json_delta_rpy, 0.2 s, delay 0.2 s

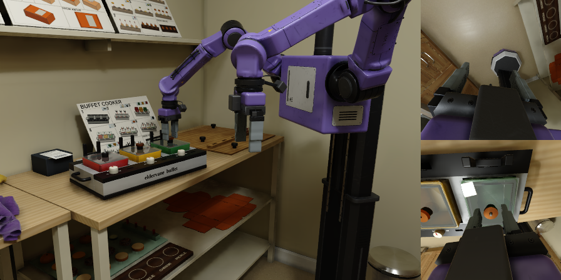R 548 -329 136, 0 0 -100, -75 -66 0, 46. L 441 340 270, 0 0 -100, 0 -100 0, 94. Base. Camera 723 1113 472, -23 -94 -24, -97 24 1

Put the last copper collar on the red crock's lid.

{"right": {"position": {"x": -32.8, "y": -23.9, "z": 15.7}, "grip": 0.53}}
